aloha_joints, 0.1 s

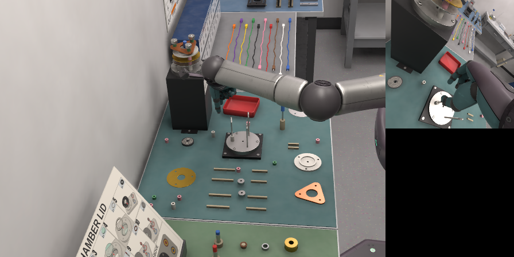R joints -41 77 -81 71 40 69 68, 645 -58 167, 0 -1 -100, 1 -100 1, 18, tips 15 24 124, 15 69 125, 7 44 74, -10 40 66, -21 39 60. Torso joints 755. Base. Camera 308 1378 1180, 23 -77 -60, -97 -23 -8
[-0.710, 1.342, -1.411, 1.237, 0.705, 1.206, 1.194, 0.18, 0.015, 0.024, 0.124, 0.015, 0.069, 0.125, 0.007, 0.044, 0.074, -0.010, 0.040, 0.066, -0.021, 0.039, 0.060, 0.755, 0.000, 0.000, 0.000]

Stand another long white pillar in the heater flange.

[-0.607, 1.383, -1.414, 1.067, 0.698, 1.386, 1.391, 0.18, 0.015, 0.024, 0.124, 0.015, 0.069, 0.125, 0.007, 0.044, 0.074, -0.010, 0.040, 0.065, -0.021, 0.039, 0.059, 0.755, 0.000, 0.000, 0.000]
